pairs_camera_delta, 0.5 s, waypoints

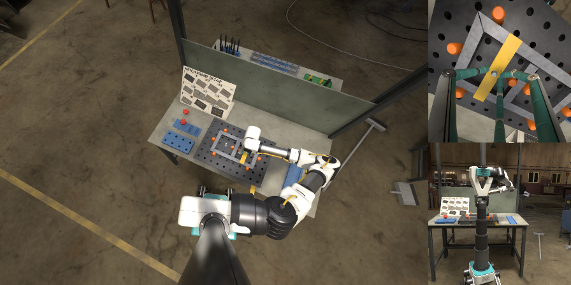R 211 64 1198, 0 37 93, -92 -37 15, 16, tips 0 -32 198, 4 3 197, -5 3 197. Base. Camera 2040, 0 -36 -93

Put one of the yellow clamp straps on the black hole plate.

position x=+0 y=+2 z=+5 rotation rx=+0.0 ry=+0.1 rz=+0.0 grip=+4 thumb thumb_x=+0 thumb_y=+35 thumb_z=-11 index index_x=-16 index_y=-16 index_z=-9 middle middle_x=+16 middle_y=-15 middle_z=-9 | base forward=+0 left=+0 turn_left=+0.0
